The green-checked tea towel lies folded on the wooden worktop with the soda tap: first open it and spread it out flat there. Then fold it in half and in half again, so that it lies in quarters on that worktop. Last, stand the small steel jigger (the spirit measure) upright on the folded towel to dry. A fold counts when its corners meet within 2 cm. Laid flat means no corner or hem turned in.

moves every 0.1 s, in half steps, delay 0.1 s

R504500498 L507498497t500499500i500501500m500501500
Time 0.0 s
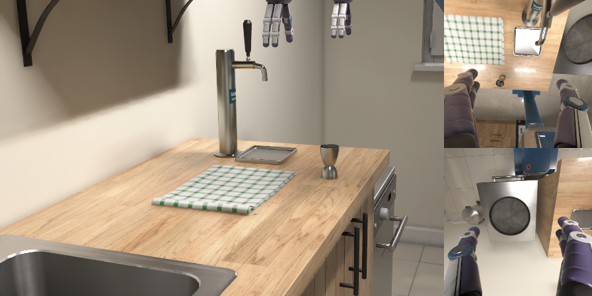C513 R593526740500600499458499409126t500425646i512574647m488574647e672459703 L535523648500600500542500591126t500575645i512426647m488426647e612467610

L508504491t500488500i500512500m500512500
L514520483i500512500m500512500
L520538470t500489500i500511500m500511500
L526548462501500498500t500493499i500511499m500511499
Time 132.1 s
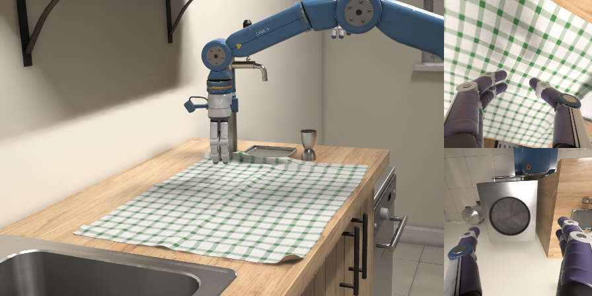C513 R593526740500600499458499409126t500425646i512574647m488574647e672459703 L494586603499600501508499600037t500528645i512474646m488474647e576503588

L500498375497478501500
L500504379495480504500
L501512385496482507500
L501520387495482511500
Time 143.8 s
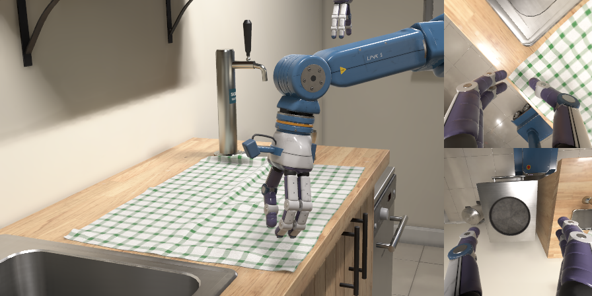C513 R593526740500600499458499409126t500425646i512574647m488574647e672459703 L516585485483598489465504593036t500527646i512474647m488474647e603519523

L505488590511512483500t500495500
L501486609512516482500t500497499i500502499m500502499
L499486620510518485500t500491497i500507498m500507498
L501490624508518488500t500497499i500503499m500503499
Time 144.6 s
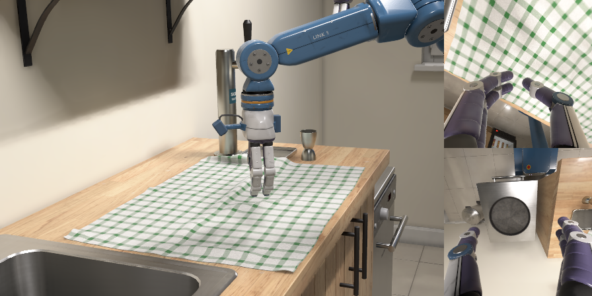C513 R593526740500600499458499409126t500425646i512574647m488574647e672459703 L511582531499600499488501599016t500517644i512484646m488484646e594505537

L500494633502520501500t500502501
L499496634502520501500
L498496631502520501500
L495496632503520499500m500499500
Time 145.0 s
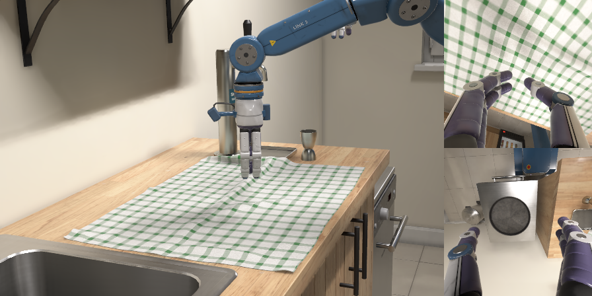C513 R593526740500600499458499409126t500425646i512574647m488574647e672459703 L509582560499600498503502600019t500519646i512483646m488483646e590496549

L493494635503520499500
L494494634502520501500
L494494634503520502500
L494496634504520501500
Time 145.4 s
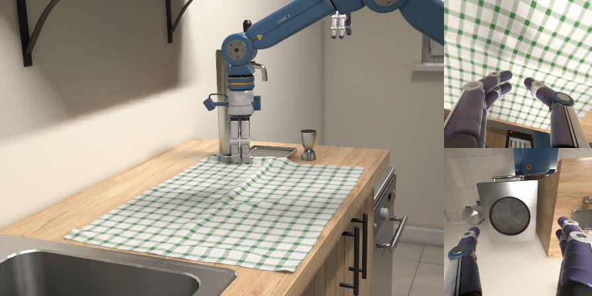C513 R593526740500600499458499409126t500425646i512574647m488574647e672459703 L506582589500600498518502598020t500519646i512483646m488482646e584491570

L493498625507518500500
L493500614512516501500
L495502600516514501500
L496504592520514499500
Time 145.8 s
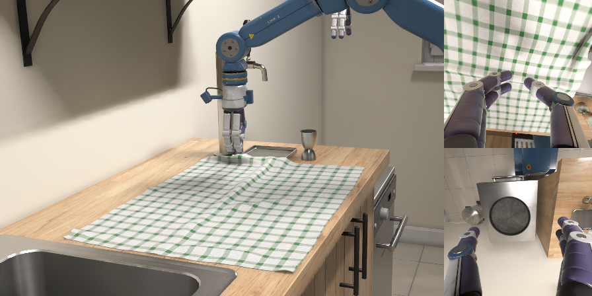C513 R593526740500600499458499409126t500425646i512574647m488574647e672459703 L504582615501600503531497595020t500519646i512483646m488482646e581492590

L500506587520512499500
L503510584521512497500
L507512572518510498500
L508510556514508497500
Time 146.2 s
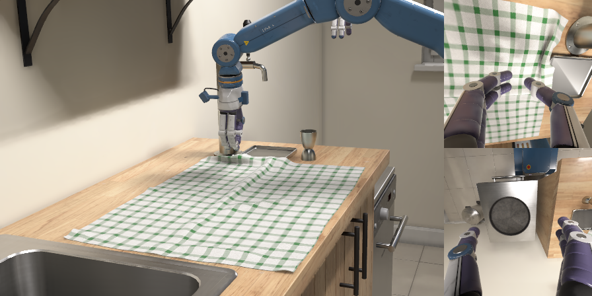C513 R593526740500600499458499409126t500425646i512574647m488574647e672459703 L503585633504599516539484591020t500519646i512483646m488482646e579498600

L510504528508504498500
hold
hold
hold
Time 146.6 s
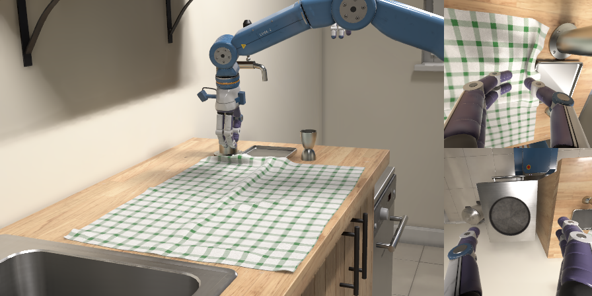C513 R593526740500600499458499409126t500425646i512574647m488574647e672459703 L502585640504598520541480589020t500519646i512483646m488482646e578502604

hold
hold
L519510493
L518512491
hold
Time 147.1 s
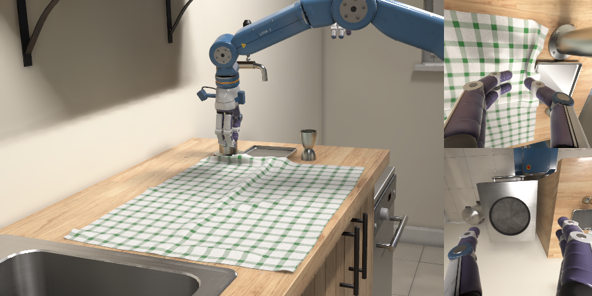C513 R593526740500600499458499409126t500425646i512574647m488574647e672459703 L501585640504598521541480589020t500519646i512483646m488482646e578502603

hold
hold
L510520499493496503500
L497532505485492512500
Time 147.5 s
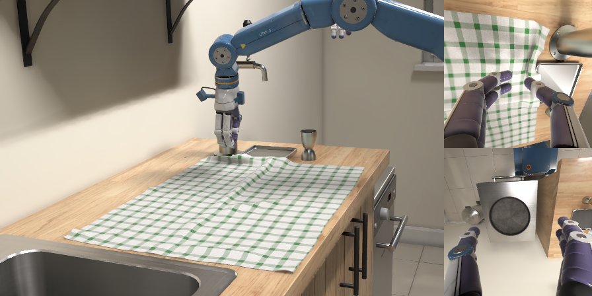C513 R593526740500600499458499409126t500425646i512574647m488574647e672459703 L501585640504598521541480589020t500519646i512483646m488482646e578503603

L488542511478490519500
L481546514475488522500
L485548512479488520500
L497548505484492516500
